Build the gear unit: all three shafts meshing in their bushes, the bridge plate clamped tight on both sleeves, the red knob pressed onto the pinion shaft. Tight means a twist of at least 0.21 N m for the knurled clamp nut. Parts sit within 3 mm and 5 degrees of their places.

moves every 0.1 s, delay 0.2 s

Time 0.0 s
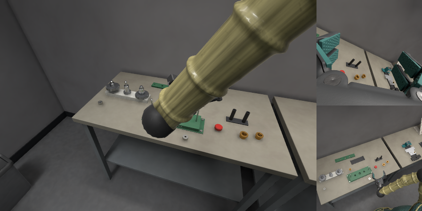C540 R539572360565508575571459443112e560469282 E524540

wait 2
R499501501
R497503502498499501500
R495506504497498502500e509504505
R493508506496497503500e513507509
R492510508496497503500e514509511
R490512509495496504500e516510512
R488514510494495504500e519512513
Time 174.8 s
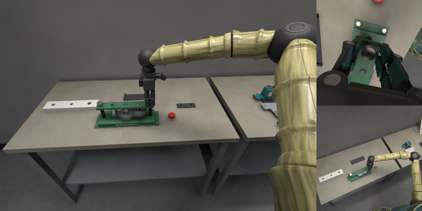C540 R490628411500600500502500400040e596540365 E486540

R500500499500462500500e505509501
R500500500500451500500
R500500500500449500500
R499500500500448499500e503510502
R499499499500448499500
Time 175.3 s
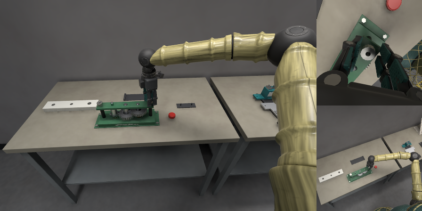C540 R490628411500600500547500412040e597543365 E486540

R499500499500448500500
R499500500500448500500
R500500500500448500500e503509501
R500500500500448499500
R500500499500448499500
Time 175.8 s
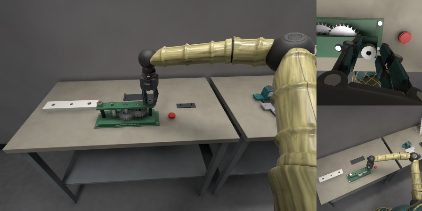C540 R490628411500600500599500489040e598547366 E486540

R499499500500449500500e503509501
R499500500500449500500
R500500500500448500500
R500500499500448499500
R499500499500448499500e502508501
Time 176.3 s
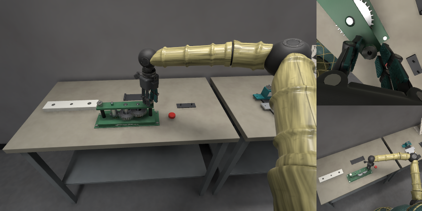C540 R490628411500600500566500575040e599551366 E486540

R499500500500448499500
R500500500500448500500
R499500500500448500500
R499499499500449499500e501507501
R499499499500449499500
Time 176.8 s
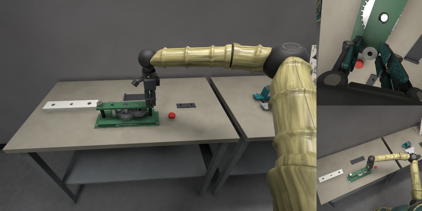C540 R490628411500600500474500597040e600554367 E486540

R500500500500448499500
R500500500500448499500
R500500500500448500500e500506501
R499500500499448500500
R500500500500448499500
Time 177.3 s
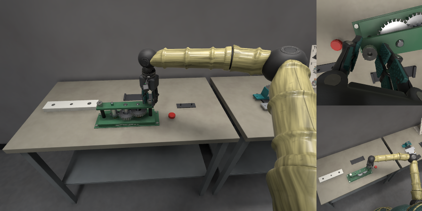C540 R490628411500600500406500534040e600557367 E486540

R500499499500448499500e500506501
R499499499500448500500
R499500500500449500500
R500501500500458499500
R500500499500478499500
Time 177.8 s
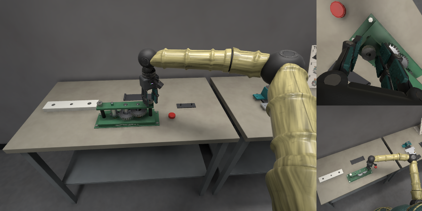C540 R490628411500600500419500441040e601560368 E486540

R499499499500494500500
hold
R500500500
R500500500500501500460
hold
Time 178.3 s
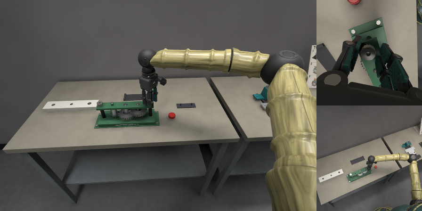C540 R490628410500600500447500415040e600561368 E486540

R500500500500500500500
hold
R500500498500510500500
R500500498500530500500e500501500
R500500498500545500500
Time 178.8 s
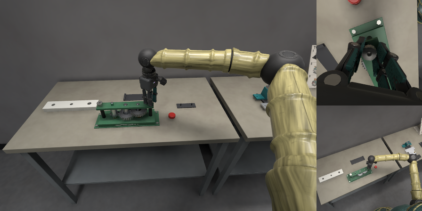C540 R490628411500600500447500415027e601561368 E486540

R500500498500551500500
R500500499500552500500
R500500499500553500500e499497500
R500500499500553500500
R500500499500552501500
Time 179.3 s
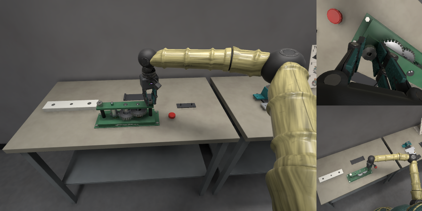C540 R490628411500600500403500476027e600559367 E486540

R500500499501552501500
R501500499501552501500e501497499
R501500499500553501500
R501500499500553501500
R501500498500552500500
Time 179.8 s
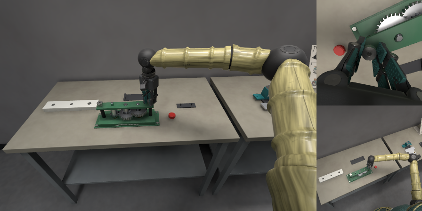C540 R490628411500600500425500566027e600556367 E486540

R501500498500552500500e500496499
R501500498501553500500
R501500498501553500500
R501500498500552500500e500494499
R501500498500552500500
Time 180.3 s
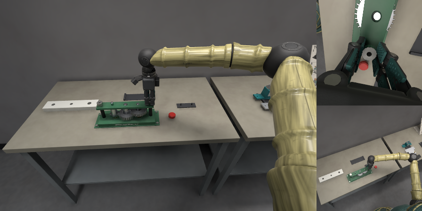C540 R490628411500600500512500599027e600553367 E486540

R501500498500552500500
R501500498500553500500e499494499
R501500498500553500500
R501500498500552500500
R501500498500552500500
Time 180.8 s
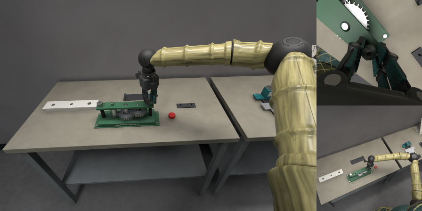C540 R490628411500600500588500547027e599550366 E486540

R501500498500553500500e499495499
R501500498500553501500
R501500498500552501500
R501500498500552501500
R501500498500552501500e499492498
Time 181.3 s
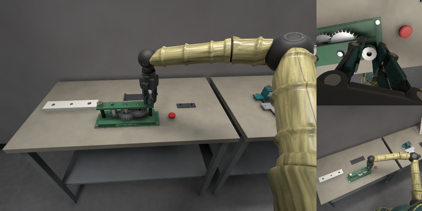C540 R490628411500600500589500454027e598546366 E486540

R501500498500553501500
R501500498500553501500
R501500498501543500500e499493498
R501500498501522500500
hold
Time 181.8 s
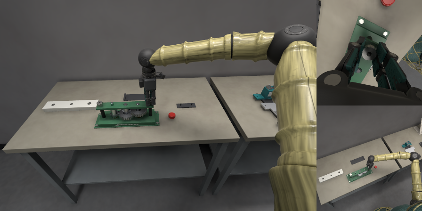C540 R490628411500600500512500401027e596541365 E486540

R501500499500501500500
hold
hold
R501500499500500500513
hold
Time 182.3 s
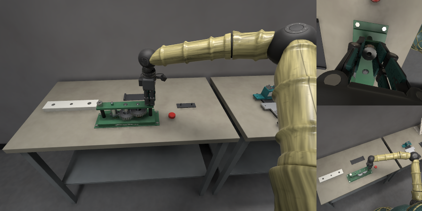C540 R490628411500600500493500400027e596540365 E486540

hold
R500499499
R499499499500491500500
R499500500500470499500
R500500500500454499500
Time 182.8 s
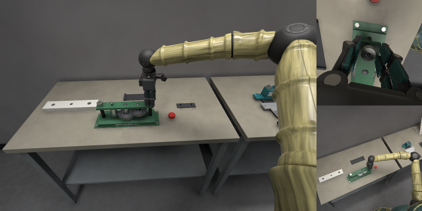C540 R490628410500600500494500400040e596540365 E486540

R500500500500449500500
R500500499500448500500e505512502
R500500499500448500500
R499500500500448500500
R499500500500448499500
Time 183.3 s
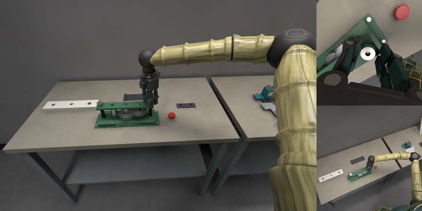C540 R490628410500600500572500430040e597544365 E486540

R499499500500448499500e501510502
R499499499500449500500
R500501499500449500500
R500500500500448500500
R500500500500448499500
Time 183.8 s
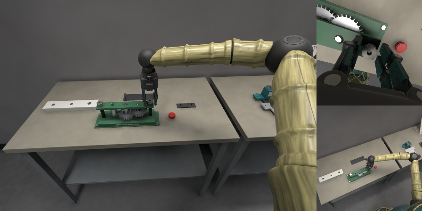C540 R490628410500600500598500519040e598549366 E486540

R500499500500448499500e503509501
R499500500500448500500
R500501500500448500500
R499499500500448500500
R499499499500449499500
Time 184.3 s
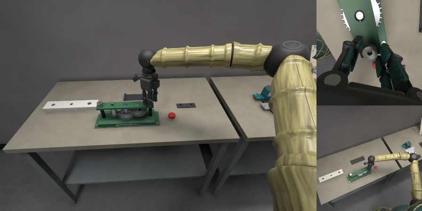C540 R490628411500600500539500592040e599553367 E486540

R499500499500449499500e501507501
R499501499500448499500
R500500500500448500500
R500499500500448500500e501507501
R500499499500448499500
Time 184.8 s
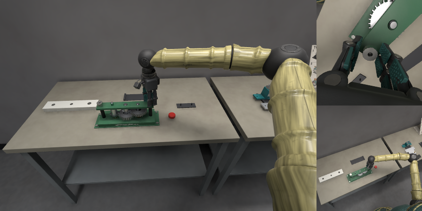C540 R490628410500600500446500584040e600555367 E486540

R499500500500448499500
R499500500500448499500
R500500500500449499500e500507501
R500500499500449500500
R500500500499448500500
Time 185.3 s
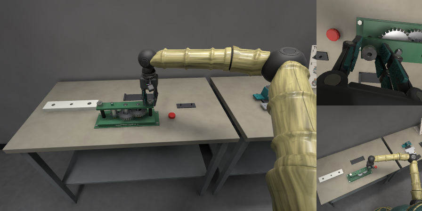C540 R490628411500600500400500503040e600558367 E486540

R499499500500448499500
R499500499500452499500e499504501
R499500499500470500500
R500500500500489500500
hold
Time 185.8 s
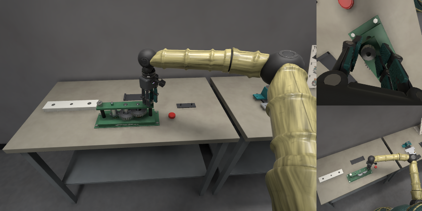C540 R490628410500600500436500423040e601560368 E486540

hold
hold
hold
R500500500500500500460
hold
hold
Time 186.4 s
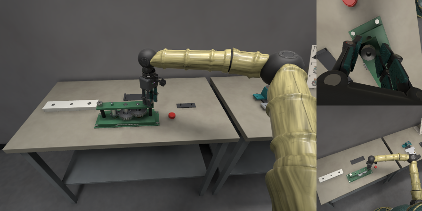C540 R490628411500600500439500421040e600561368 E486540

hold
R499500499500511500500
R499500499500531500500
R499500499500546501500e499497500
R500500499500551501500
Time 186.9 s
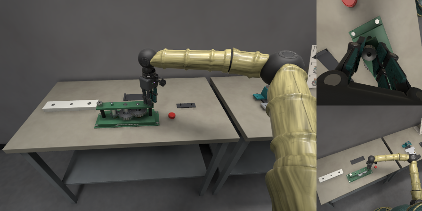C540 R490628411500600500434500425027e600560368 E486540

R500500499500551501500e502499499
R500500499500551501500
R500500499500551501500
R500500499500551501500
R501500499500551501500e501497499
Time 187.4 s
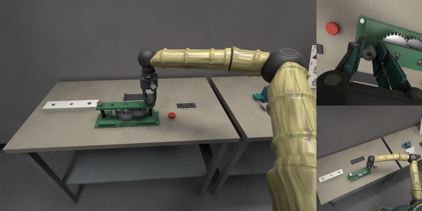C540 R490628411501600500400501506027e600558367 E486540

R501500499500551501500
R501499499501551501500
R501499499501551501500e501496499
R501499499501551501500
R501499499501551500500
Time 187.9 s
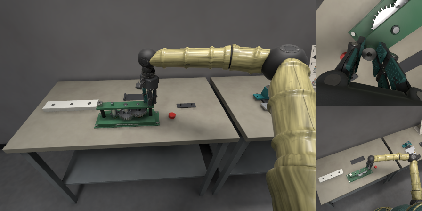C540 R490628411500600500447501585027e599555367 E486540

R502499498501551500500
R502499498501551500500e500496499
R502499498500551500500
R502499498500551500500
R501499498500551500500
